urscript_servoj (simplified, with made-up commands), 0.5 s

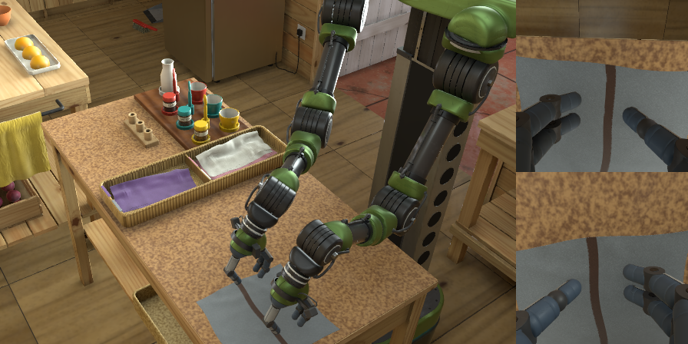R joints -37 49 51 -25 -71 -138, 671 164 60, -3 0 -100, -100 7 3, 41, tips 0 -29 146, 12 29 146, -12 29 147. L joints 12 30 86 10 -79 165, 680 336 61, -3 0 -100, 100 -6 -3, 41, tips 0 29 146, 12 -28 147, -12 -28 147. Torso joints 536. Base. Camera 1273 999 1183, -47 -63 -61, -82 57 3
right: servoj([-0.6381, 0.8619, 0.8937, -0.4417, -1.2462, -2.4033])
right: rq_move(173)
right: set_thumb([0.000, -0.029, 0.146])
right: set_index([0.012, 0.029, 0.146])
right: set_middle([-0.012, 0.029, 0.147])
left: servoj([0.2176, 0.5303, 1.4941, 0.1747, -1.3796, 2.8859])
left: rq_move(173)
left: set_thumb([0.000, 0.029, 0.146])
left: set_index([0.012, -0.028, 0.147])
left: set_middle([-0.012, -0.028, 0.147])
set_torso([0.536])
set_base([0.000, 0.000, 0.0000])

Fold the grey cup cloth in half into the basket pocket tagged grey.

right: servoj([-0.6347, 0.8847, 0.7302, -0.4566, -1.1230, -2.3423])
right: rq_move(174)
right: set_thumb([0.000, -0.030, 0.146])
left: servoj([0.2172, 0.5042, 1.4079, 0.1716, -1.2733, 2.8793])
set_base([0.000, 0.000, 0.0004])
